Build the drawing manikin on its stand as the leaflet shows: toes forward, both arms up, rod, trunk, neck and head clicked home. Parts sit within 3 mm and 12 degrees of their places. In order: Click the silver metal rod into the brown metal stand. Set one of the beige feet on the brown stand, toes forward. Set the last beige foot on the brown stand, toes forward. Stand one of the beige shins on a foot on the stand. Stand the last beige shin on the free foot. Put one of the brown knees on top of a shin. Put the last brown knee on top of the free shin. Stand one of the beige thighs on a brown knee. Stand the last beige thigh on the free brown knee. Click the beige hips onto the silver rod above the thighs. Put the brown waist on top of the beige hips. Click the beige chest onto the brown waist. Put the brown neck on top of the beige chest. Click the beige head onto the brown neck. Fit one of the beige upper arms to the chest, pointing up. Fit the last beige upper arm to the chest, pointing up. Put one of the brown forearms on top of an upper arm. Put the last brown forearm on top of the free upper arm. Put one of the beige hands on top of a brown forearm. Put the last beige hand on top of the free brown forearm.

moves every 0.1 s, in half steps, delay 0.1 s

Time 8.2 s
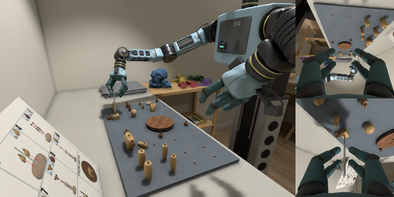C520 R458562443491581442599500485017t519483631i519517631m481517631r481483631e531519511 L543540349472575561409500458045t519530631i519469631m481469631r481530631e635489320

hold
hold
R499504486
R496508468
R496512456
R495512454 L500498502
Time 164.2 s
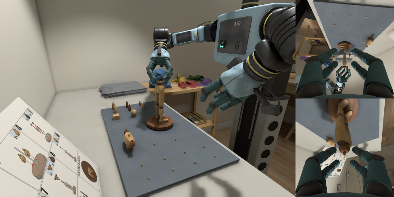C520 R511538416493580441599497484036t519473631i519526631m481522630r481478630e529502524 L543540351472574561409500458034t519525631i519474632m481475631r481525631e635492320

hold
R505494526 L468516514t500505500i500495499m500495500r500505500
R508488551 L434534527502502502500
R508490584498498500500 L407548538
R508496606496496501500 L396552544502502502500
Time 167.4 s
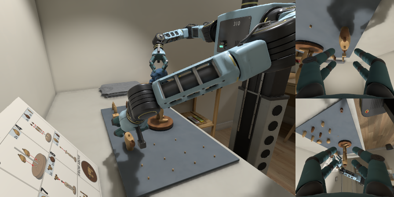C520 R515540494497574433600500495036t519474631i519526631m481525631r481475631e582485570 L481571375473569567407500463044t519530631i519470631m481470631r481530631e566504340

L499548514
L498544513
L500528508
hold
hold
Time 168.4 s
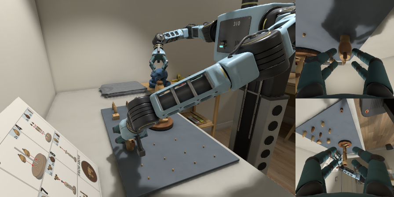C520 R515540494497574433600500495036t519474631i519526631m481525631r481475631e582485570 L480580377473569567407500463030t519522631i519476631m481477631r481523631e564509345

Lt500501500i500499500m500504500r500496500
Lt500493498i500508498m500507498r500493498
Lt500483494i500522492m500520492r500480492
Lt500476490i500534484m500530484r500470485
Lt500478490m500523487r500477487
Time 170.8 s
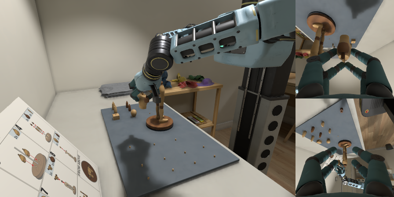C520 R515540494497574433600500495036t519474631i519526631m481525631r481475631e582485570 L493544393473570566407499464026t519519631i519477631m481494627r481507627e577485329

L560414572
L562420578e514450501
L563426584502504498500e507450507
L554446583e495456515
L537472578
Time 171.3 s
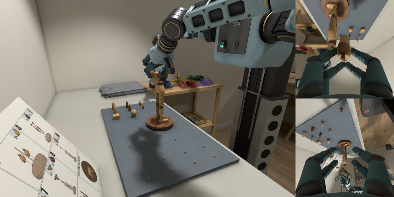C520 R515540494497574433600500495036t519474631i519526631m481525631r481475631e582485570 L505526409474570567407499464026t519519631i519477631m481494627r481507627e581474328

L521494559
L511500535
hold
hold
hold
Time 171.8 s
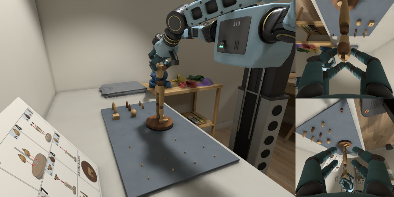C520 R515540494497574433600500495036t519474631i519526631m481525631r481475631e582485570 L510523421475570567406500465026t519519631i519477631m481494627r481507627e578469332

hold
hold
hold
L500500498
hold
hold
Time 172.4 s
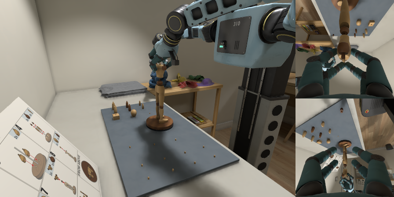C520 R515540494497574433600500495036t519474631i519526631m481525631r481475631e582485570 L510523421475570567406500465026t519519631i519477631m481494627r481507627e578470331

L502500500
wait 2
L502506498500502500500
L504512497502502500500
L504516497502502500500
L504516497
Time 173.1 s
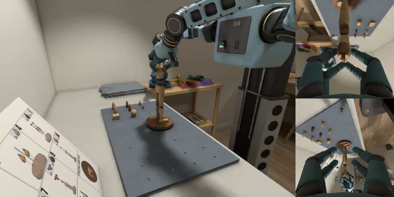C520 R515540494497574433600500495036t519474631i519526631m481525631r481475631e582485570 L510525421476569568406501466026t519519631i519477631m481494627r481507627e578470331

L502516500
L502514500
L502512500
L502510498
hold
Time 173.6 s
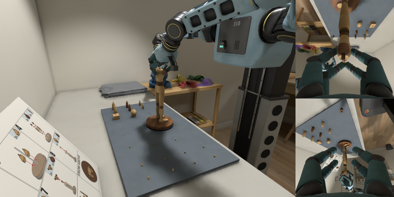C520 R515540494497574433600500495036t519474631i519526631m481525631r481475631e582485570 L510528421476569568406501466026t519519631i519478631m481494627r481507627e577472331

L502508500
L502508500i500520493m500504498r500496498
hold
Lt500488496i500521492m500505497
Lr500495497
Lt500487496i500522491m500505497
Lr500494497
L502502500i500523491m500506497
L502498500t500486496r500493497
L502496500i500524491m500507497
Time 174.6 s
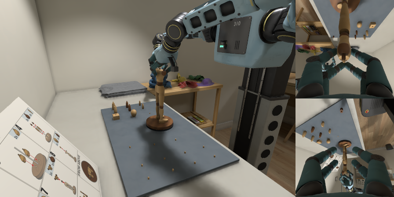C520 R515540494497574433600500495036t519474631i519526631m481525631r481475631e581485570 L510528421476569568406501466025t518519631i519478630m481494626r481507626e577472331

L502496500
hold
Lt500487496i500522492m500505498r500495498
hold
Lt500489496i500520492m500503498r500497498
Lt500492497i500515495m500502499r500498499
Lt500497500i500505499m500501500r500499500
Lt500501500i500499500m500499500r500501500
Lt500503500i500497500m500497500r500503500
Lt500505500i500495500m500495500r500505500
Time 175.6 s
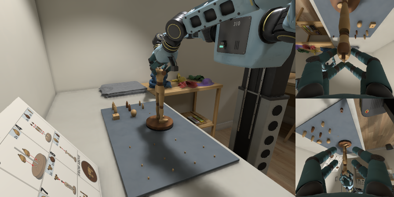C520 R515540494497574433600500495036t519474631i519526631m481525631r481475631e582485570 L510528421476569568406501466028t518520631i519476631m481493627r481508627e577472331

Lt500509500i500491500m500484503r500515503
Lt500506500i500494500m500483504r500516504
Li500499500m500485503r500514503
Li500503500
Li500503500m500495501r500505501
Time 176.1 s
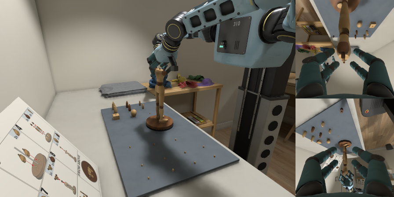C520 R515540494497574433600500495036t519474631i519526631m481525631r481475631e582485570 L510528421476569568406501466044t518528631i519469631m481477630r481523630e577472331

hold
hold
R500536498502498502500t500504500i500495500m500496500r500504500 L510492478m500499500
R497576496506496501500 L520488455
R495610495508496500500t500504500r500504500 L533494427498498500500
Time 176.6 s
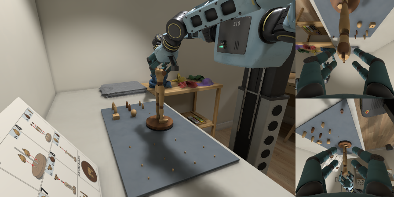C520 R515543494497575434600500495032t519476631i519524631m481524631r481476631e581485570 L511527419476569568406501466041t518528631i519471631m481472631r481528631e578472331

R495620493508496500500i500496500m500497500r500503500 L544506408
R495624495510496500500t500505499i500492498m500493498r500508498 L552516397498496498500
R495624495510496500500t500501500i500497500m500498500r500502500 L555520392496496499500
R495618497511496502500t500505499i500494498m500494499r500506499 L554522390496496499500
R497606496511496502500t500499501i500504501m500503501r500497501 L555524392496498499500
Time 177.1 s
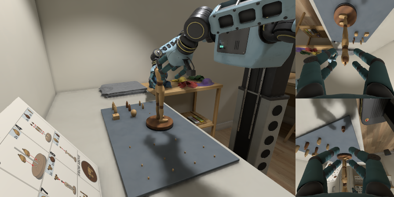C520 R513569493500578438600499499020t519480630i519517630m481518630r481482630e572493567 L520529399474570566407500464041t518528631i519471631m481472631r481528631e595478321

R498572498m500503501e471526485 L555524392495498497500
L557526392495496497500
L557524392495496497500
L557526392495496497500
L557524392
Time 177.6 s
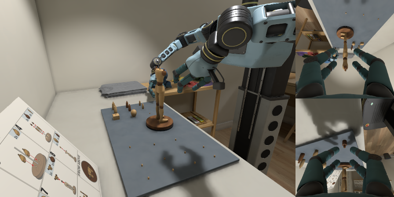C520 R512580493500581441600500500024t519480631i519520631m481520631r481480631e566499565 L531534376473572564408500461041t518528631i519471631m481472631r481528631e617487317

L555524392495496497500e574540514
L553524394
R502500500 L549522403496496499500
L536516432
hold
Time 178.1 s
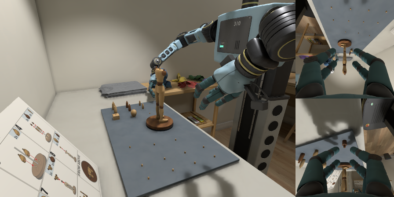C520 R512580492500581441600500500025t519480631i519520631m481520631r481480631e566499564 L541539353471573562409500458041t518528631i519471631m481472631r481528631e633496320

hold
hold
hold
hold
hold
R501512496
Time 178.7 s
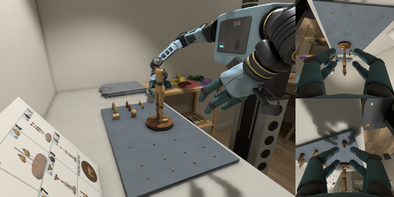C520 R512580492500581441600500500025t519480631i519520631m481520631r481480631e566499564 L543540351472574561409500458041t518528631i519471631m481472631r481528631e635497321

R500526490
R501534486
R501530486
R502518491
hold
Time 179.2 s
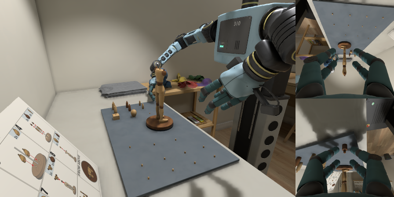C520 R512586490500581441600500500025t519480631i519520631m481520631r481480631e564501563 L543540351472574561409500458041t518528631i519471631m481472631r481528631e635497321

hold
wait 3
R500500500
R498500500
hold
hold
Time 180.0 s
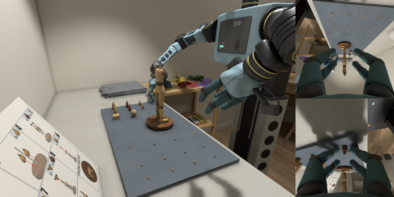C520 R512586490500581441600500500025t519480631i519520631m481520631r481480631e564502563 L543540351472574561409500458041t518528631i519471631m481472631r481528631e635497321

hold
Rt500506500i500495500m500496500r500504500
hold
Rt500506500i500495500m500496500r500504500
Rt500506500i500495500m500496500r500504500
Ri500495500m500496500r500504500
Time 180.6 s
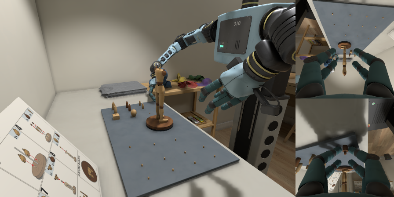C520 R512586490500581441600500500014t519486631i519516631m481516631r481484631e564502563 L543540351472574561409500458041t518528631i519471631m481472631r481528631e635497321

Ri500495500m500496500r500504500
Rt500501499i500500499m500496500r500504500
R502500502t500504498i500496498m500498499r500502499
Rt500505498i500494498m500497499r500503499
Ri500493498
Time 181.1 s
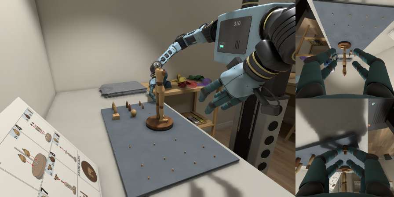C520 R512586490500581441600500500010t519489631i519514631m481511630r481489630e564502563 L543540351472574561409500458041t518528631i519471631m481472631r481528631e635497321

hold
hold
R502484500
R501466496
R501438484
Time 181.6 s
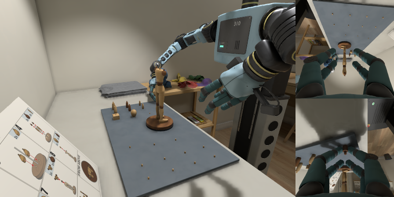C520 R512585490500581441600500500009t519489631i519514631m481510630r481490630e564502563 L543540351472574561409500458041t518528631i519471631m481472631r481528631e635497321

R500418465
R500404447
R500398435 L502500500
R501396429
R502396426
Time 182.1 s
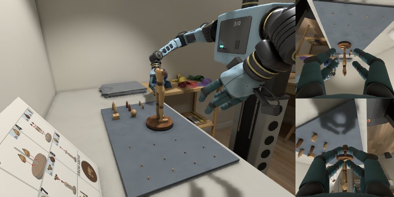C520 R512567481500581442600500500009t519489631i519514631m481510630r481490630e564498564 L543540351472574561409500458041t518528631i519471631m481472631r481528631e635497321

R502394424
R502394424
R502396422498500498500
R501400420e442490462
R500404414
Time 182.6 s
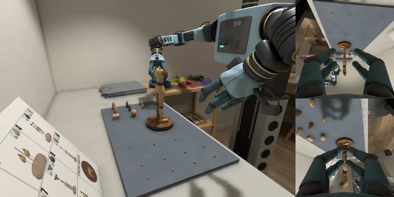C520 R511545464500581441600500500009t519489631i519514631m481510630r481490630e557497560 L543540351472574561409500458041t518528631i519471631m481472631r481528631e635497321

R499408411
R501412406
R500414404
R501418400
R501424398
